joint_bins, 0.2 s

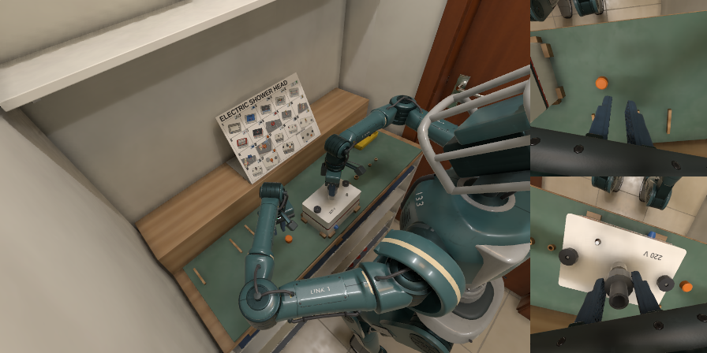R joints 92 14 -88 100 -87 92 -124, 397 10 172, 0 -1 -100, -50 87 0, 37. L joints 89 59 -89 110 -91 90 -148, 431 261 144, 0 0 -100, 33 95 0, 20. Torso joints 381. Base. Camera 48 534 936, 56 -38 -74, -66 -74 -13

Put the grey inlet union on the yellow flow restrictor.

124 129 125 129 124 124 128 63 128 128 128 128 128 128 128 47 128 128 128 128
